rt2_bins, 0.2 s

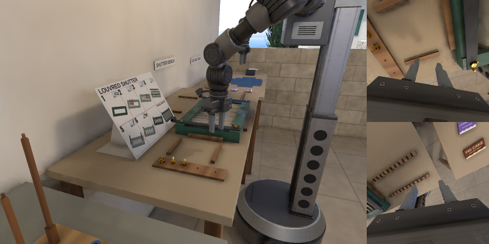R 371 -472 240, 0 0 -100, -29 -96 0, 54. L 346 553 104, 0 0 -100, -52 -85 0, 41. Base. Camera 188 1357 446, 32 -87 -37, -94 -34 0

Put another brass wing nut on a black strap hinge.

0 128 128 128 128 128 128 130 145 163 126 128 129 140 160 128 128 128
